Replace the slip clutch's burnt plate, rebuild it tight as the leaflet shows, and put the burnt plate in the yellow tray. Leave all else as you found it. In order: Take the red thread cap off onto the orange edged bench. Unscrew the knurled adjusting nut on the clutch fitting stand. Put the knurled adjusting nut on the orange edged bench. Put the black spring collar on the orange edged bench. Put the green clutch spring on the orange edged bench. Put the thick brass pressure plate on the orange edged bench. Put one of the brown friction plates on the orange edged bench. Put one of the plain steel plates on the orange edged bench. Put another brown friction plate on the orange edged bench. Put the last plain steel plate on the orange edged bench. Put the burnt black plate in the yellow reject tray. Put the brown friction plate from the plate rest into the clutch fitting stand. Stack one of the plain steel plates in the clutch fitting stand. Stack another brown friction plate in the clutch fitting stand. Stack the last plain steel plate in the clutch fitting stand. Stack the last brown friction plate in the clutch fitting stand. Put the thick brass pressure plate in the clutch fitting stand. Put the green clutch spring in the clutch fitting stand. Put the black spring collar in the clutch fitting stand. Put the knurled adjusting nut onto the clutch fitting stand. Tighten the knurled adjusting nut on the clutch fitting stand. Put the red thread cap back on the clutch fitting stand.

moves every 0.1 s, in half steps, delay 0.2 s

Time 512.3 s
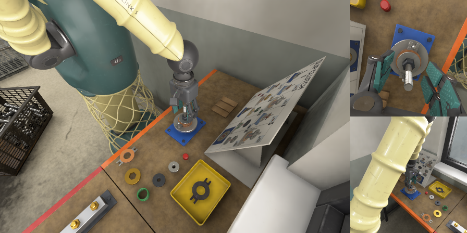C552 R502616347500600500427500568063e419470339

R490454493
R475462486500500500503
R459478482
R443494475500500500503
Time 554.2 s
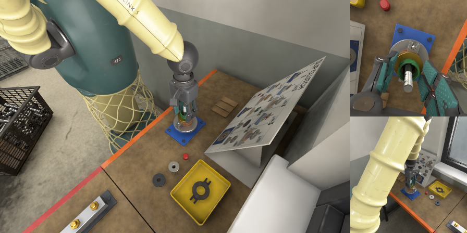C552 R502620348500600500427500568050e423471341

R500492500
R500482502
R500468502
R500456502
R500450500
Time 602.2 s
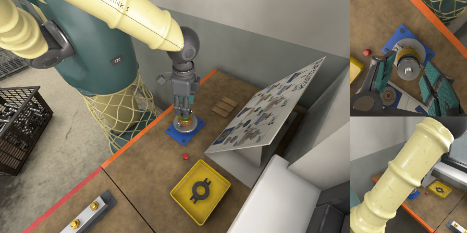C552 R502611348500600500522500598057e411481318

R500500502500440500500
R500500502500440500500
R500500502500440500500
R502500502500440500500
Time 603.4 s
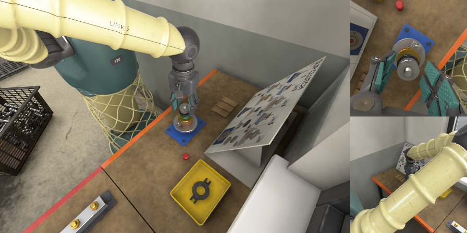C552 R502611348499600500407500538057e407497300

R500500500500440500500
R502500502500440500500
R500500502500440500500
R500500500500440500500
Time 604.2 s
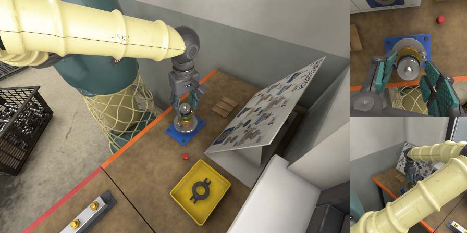C552 R502611348500600500411500454057e406506294

R500500500500442500500
R500500500500442500500
R500498500500452500500
R500500500500476500500
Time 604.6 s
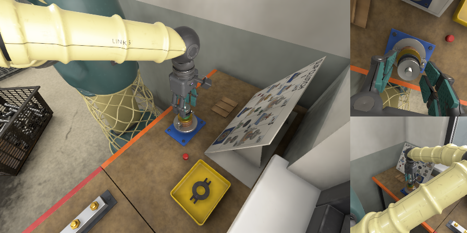C552 R502611348500600499441500419057e406510291

R500502500500494500500
hold
hold
R498498502
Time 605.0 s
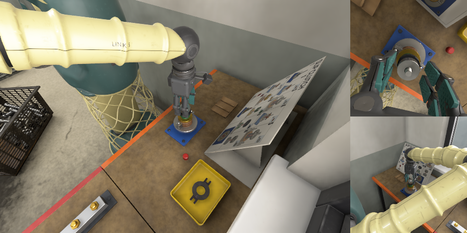C552 R503611348500600500461500408057e406512290

hold
hold
hold
R502500500500500500460
R500500502500500500460
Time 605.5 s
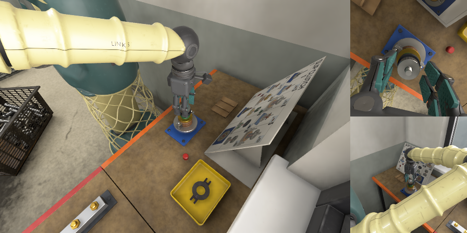C552 R502611348500600500461500408057e405511290

R500500502500500500460
R500500500500500500490
R500500500500500500490
R500500500500500500490
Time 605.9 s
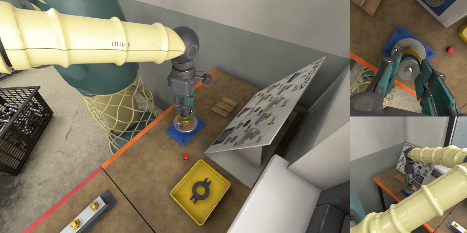C552 R502611348500600500461500408037e406511290

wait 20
R500500500500514500500
R500500500500546500500
R500500502500570500500
R500500502500578500500
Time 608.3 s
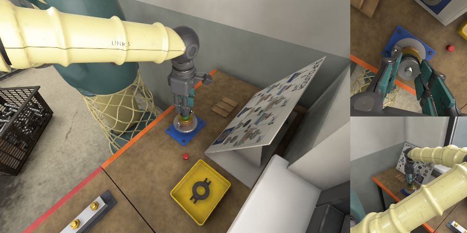C552 R502611348500600500453500412037e406511291

R500500502500580500500
R500500502500578500500
R500500502500578500500
R500500502500578500500
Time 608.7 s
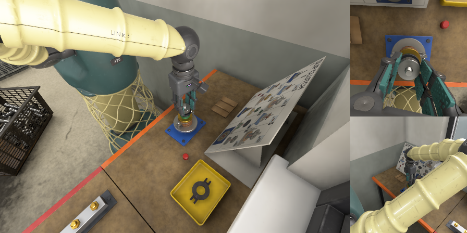C552 R502611348500600500412500453037e407503296

R500500502500578500500
R502500502500578500500
R502500500500578500500
R502500500500576500500
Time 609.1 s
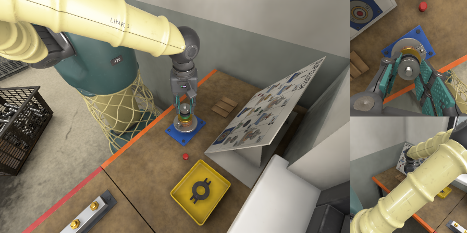C552 R502611348500600500401500512037e408493304

R500500502500576500500
R500500502500578500500
R500500502500578500500
R500500502500578500500
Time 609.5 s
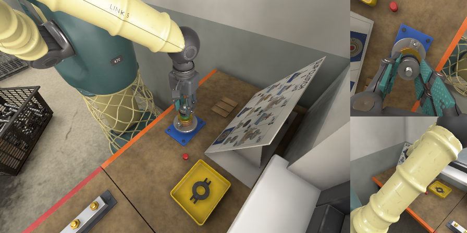C552 R502611348500600500429500571037e411482317

R500500502500578502500
R502500502500576502500
R502500500500578500500
R500500500500578500500
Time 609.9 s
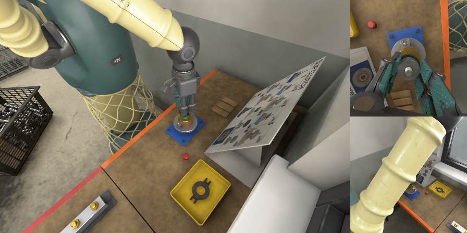C552 R503611348500600500482500598037e415473330

R500500500500576500500
R500500502500560500500
R502500502500532500500
hold
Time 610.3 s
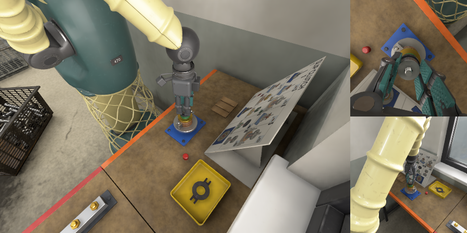C552 R503611348500600500536500593037e419467344

hold
R500500500500500500520
hold
hold
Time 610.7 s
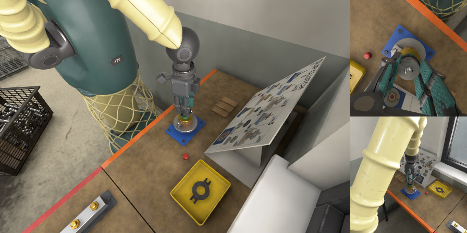C552 R503611348500600500540500592039e419467345

hold
hold
hold
hold
hold
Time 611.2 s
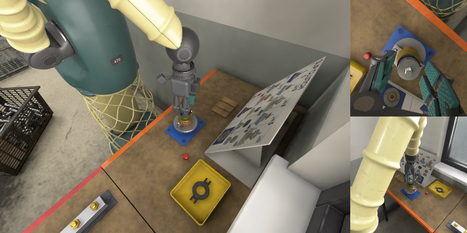C552 R503612348500600500540500592057e419467345

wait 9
R500500502500488500500
R500500502500464500500
R500500500500446500500
R500500498500440500500
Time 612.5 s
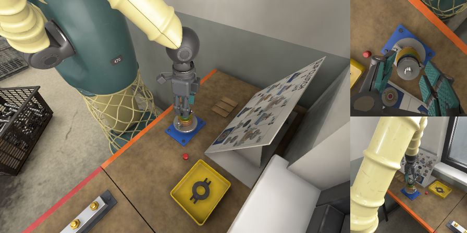C552 R503612348500600500533500594057e419467344

R500500500500440500500
R500500502500440500500
R500498500500440500500
R500500500500440500500
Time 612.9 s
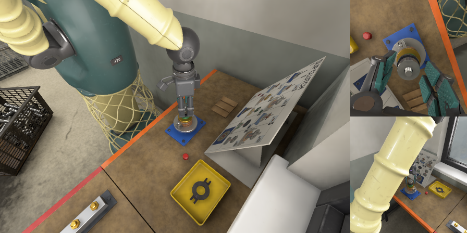C552 R502612348500600500488500599057e416471334

R500500500500440500500
R500500502500440500500
R500500502500440500500
R500500500500442500500
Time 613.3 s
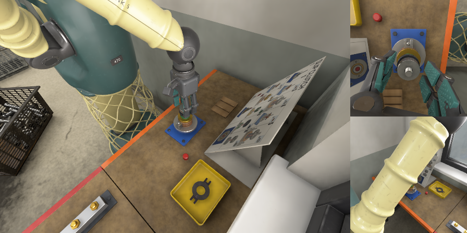C552 R502612348500600500444500583057e413476325

R500500500500440500500
R500500500500440500500
R500500500500440500500
R500500500500440500500
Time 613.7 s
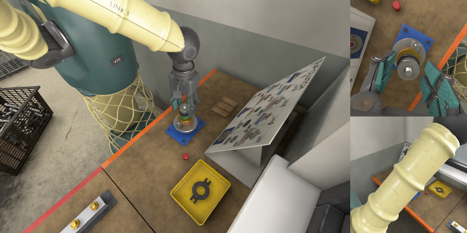C552 R502611348500600500410500544057e411484314

R500500502500442500500
R500500502500442500500
R500500500500440500500
R500500500500440500500
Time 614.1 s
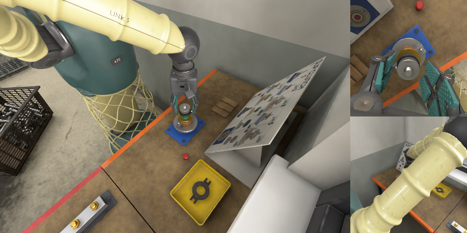C552 R502611348500600500400500505057e409488309

R500500500500440500500
R500500502500440500500
R500500502500440500500
R500500502500440500500
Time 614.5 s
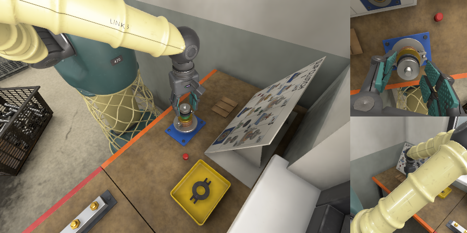C552 R502611348500600500411500454057e408495302

R502500500500440500500
R500500500500440500500
R500500500500440500500
R500500500500452500500
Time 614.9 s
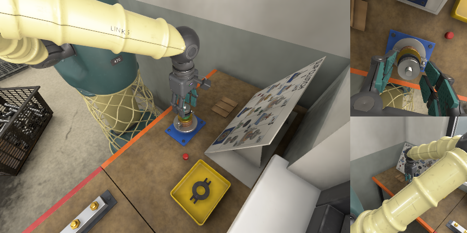C552 R502611348500600499441500419057e407500298

R502500500500476500500
R502500500
hold
hold
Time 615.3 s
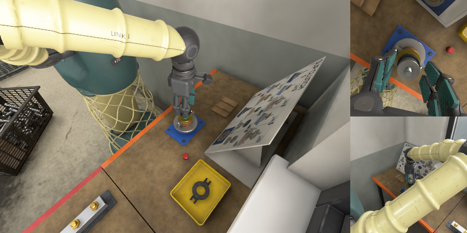C552 R503611348500600500461500408057e407503296

hold
R500500502
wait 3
R500500500500500500460
R500500500500500500460
R500500500500500500460
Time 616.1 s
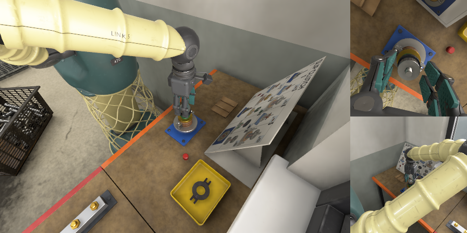C552 R503612348500600500460500408057e407503296

R500500500500500500463
hold
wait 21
R500500502500516500500
R500500502500546500500
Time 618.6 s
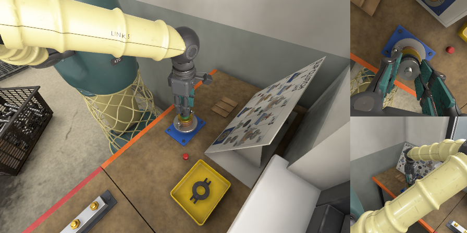C552 R503612348500600499460500408037e407503296

R500500500500570500500
R500500502500578500500
R500500502500578500500
R500500502500578500500
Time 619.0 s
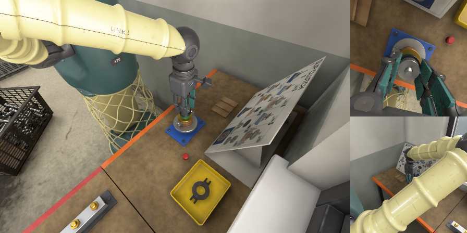C552 R503612348500600499434500425037e408498300

R500500502500578500500
R500500502500578500500
R500500502500576500500
R500500502500576500500
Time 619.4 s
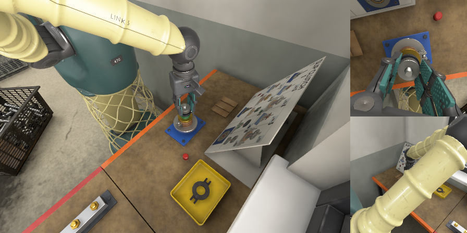C552 R502612348500600500403500475037e409489308

R500500502500578500500
R500500502500578500500
R500500502500578500500
R500500502500578500500
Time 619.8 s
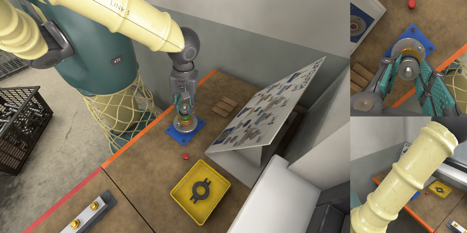C552 R502612348500600500409500541037e413478322

R502500502500578500500
R502500502500578500500
R502500502500576502500
R500500500500578502500
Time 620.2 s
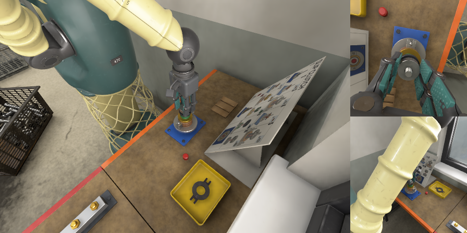C552 R502612348500600501442500581037e416472332

R500500500500578500500
R500500502500578500500
R500498502500576500500
R502498502500562500500
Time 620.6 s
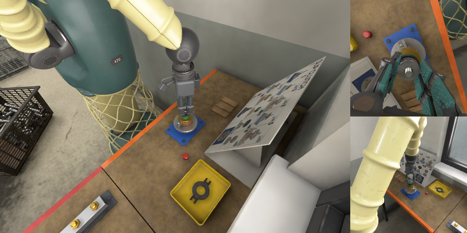C552 R502612348500600501505499600037e421465350

R502498502500532500500
hold
hold
R500500500500500500520
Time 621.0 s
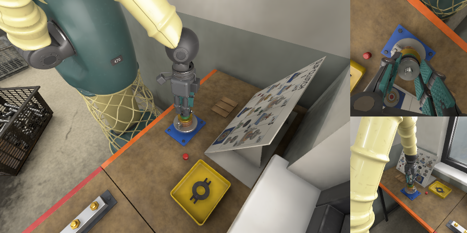C552 R502612348501600500540499592037e424464358

hold
hold
hold
hold
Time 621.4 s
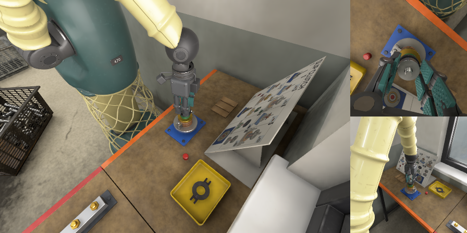C552 R502612348501600500541499591049e424463358

hold
hold
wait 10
R500500502500488500500
R500500502500464500500
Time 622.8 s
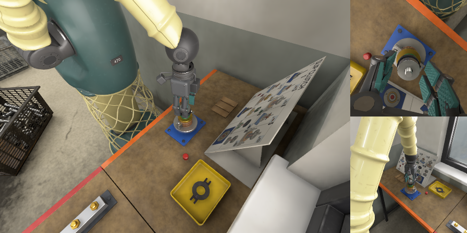C552 R502612348500600500541499591057e424464358

R500500500500446500500
R500498498500440500500
R500500500500440500500
R500500500500440500500
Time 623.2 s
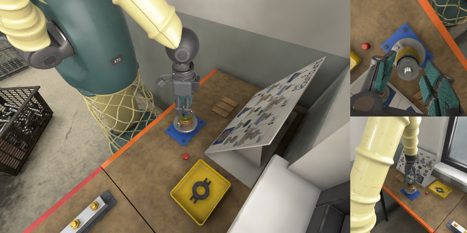C552 R502612348500600500512499599057e422465352

R500500500500440500500
R500500500500440500500
R500500500500440500500
R502500500500440500500
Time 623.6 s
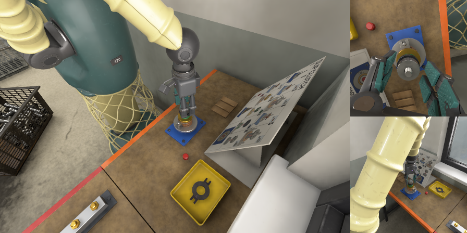C552 R502612348500600501466499594057e418468341

R502500502500440500500
R500500500500442500500
R498500500500442500500
R500498502500440500500
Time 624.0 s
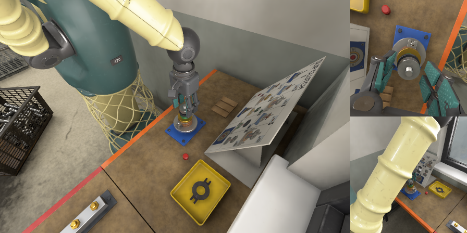C552 R502612348500600500423499564057e415474329

R500500502500440500500
R502500500500440500500
R500502500500440500500
R500500500500440500500
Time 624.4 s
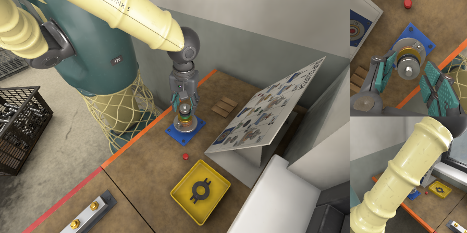C552 R502612348500600500404500529057e413478322

R500500500500440500500
R500500500500442500500
R500500500500442500500
R500500500500440500500
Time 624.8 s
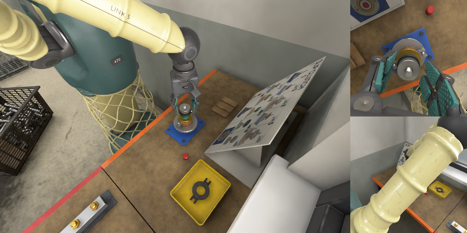C552 R502612348500600500402500482057e411485313

R500500502500440500500
R500500502500440500500
R500500502500440500500
R500500500500442500500
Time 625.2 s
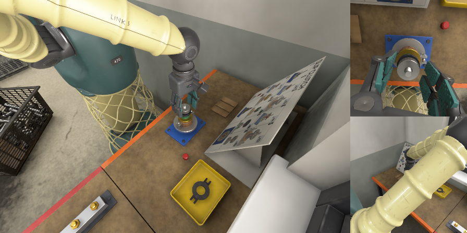C552 R502612348500600499424499436057e409492305

R500500500500440500500
R500500500500452502500
R500500500500476500500
hold
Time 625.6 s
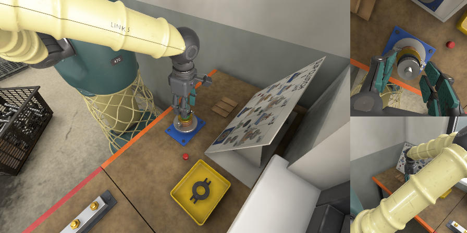C552 R502612348499600499457499410057e408497301

R500500502500500500500
hold
hold
hold
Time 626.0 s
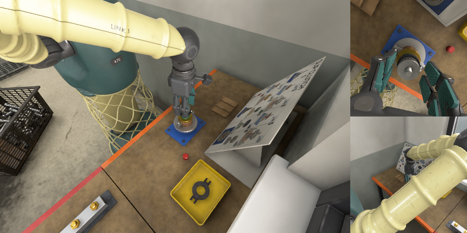C552 R502612348500600499460499409057e408498300

hold
R500500500500500500460
R500500500500500500460
R500500500500500500460
R500498500500500500460
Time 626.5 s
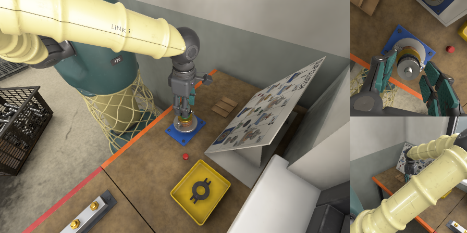C552 R502612348500600499459499409040e408498300

R500500500
hold
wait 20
R500500500500516500500
R500500500500546500500
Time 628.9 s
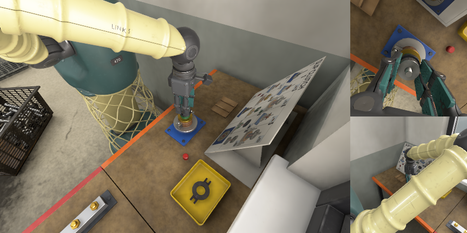C552 R502612348500600499460499409037e408498300

R500500500500570500500
R500500502500578500500
R500500502500578500500
R500500502500578500500
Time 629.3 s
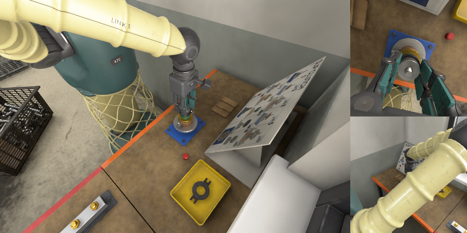C552 R502612348499600500428499431037e409493305

R500500502500578500500
R500498502500578500500
R500498502500578500500
R500498502500578500500
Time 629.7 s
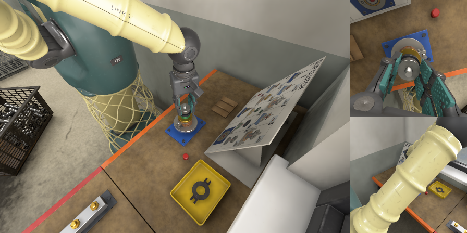C552 R502612348499600500400499490037e412482317

R500498502500578500500
R500498502500578500500
R500498502500576500500
R500498502498576500500
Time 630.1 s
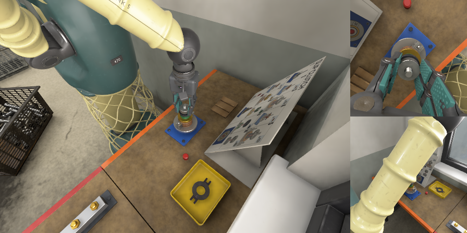C552 R502612348500600501409499542037e414476326

R502498502498578500500
R502498502500578500500
R502498502500576500500
R500498502500576500500
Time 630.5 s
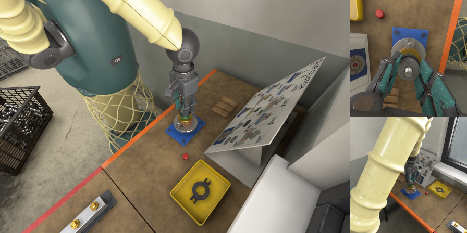C552 R502612348500600501455499589037e419467344

R500498502500578500500
R500498502500578502500
R500498502500576502500
R500498502500562500500
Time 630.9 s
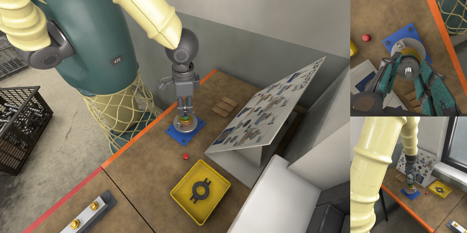C552 R502612348501600501513499599037e424464358

R500498502500532500500
hold
hold
R500500500500500500520
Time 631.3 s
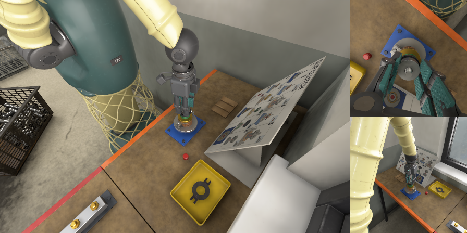C552 R502612348501600500541499591037e426462366

hold
hold
hold
hold
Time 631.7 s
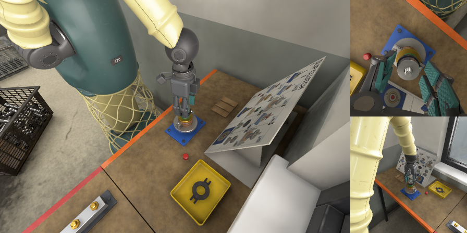C552 R503612348501600500542499591057e426462366

hold
hold
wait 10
R500500502500488500500
R500500502500464500500
